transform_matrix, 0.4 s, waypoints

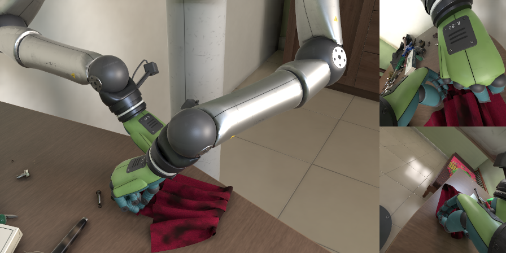R 383 -33 14, 0 1 -100, 48 88 1, 0, tips 17 47 121, 24 54 125, 6 53 123, -10 43 56, -22 42 51. L 479 -68 13, -5 1 -100, 8 100 0, 0, tips 17 -45 121, 24 -55 124, 6 -52 122, -10 -43 56, -22 -42 51. Camera 1017 80 577, -81 -8 -58, -9 100 -1
right matrix: -0.878 0.478 -0.001 0.383 0.478 0.878 0.012 -0.033 0.006 0.010 -1.000 0.014; gripper: 0.000; thumb: 0.017 0.047 0.121; index: 0.024 0.054 0.125; middle: 0.006 0.053 0.123; ring: -0.010 0.043 0.056; little: -0.022 0.042 0.051
left matrix: -0.995 0.083 -0.051 0.479 0.083 0.997 0.007 -0.068 0.052 0.002 -0.999 0.013; gripper: 0.000; thumb: 0.017 -0.045 0.121; index: 0.024 -0.055 0.124; middle: 0.006 -0.052 0.122; ring: -0.010 -0.043 0.056; little: -0.022 -0.042 0.051

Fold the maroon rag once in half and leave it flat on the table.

right matrix: -0.879 0.478 -0.003 0.382 0.478 0.879 0.008 -0.034 0.006 0.005 -1.000 0.012; gripper: 0.009; thumb: 0.015 0.035 0.124; index: 0.024 0.060 0.125; middle: 0.006 0.058 0.124; ring: -0.010 0.041 0.063; little: -0.021 0.039 0.057
left matrix: -0.995 0.084 -0.053 0.479 0.084 0.996 0.011 -0.067 0.053 0.006 -0.999 0.011; thumb: 0.018 -0.057 0.116; index: 0.022 -0.047 0.121; middle: 0.006 -0.049 0.121; ring: -0.010 -0.042 0.057; little: -0.022 -0.042 0.050
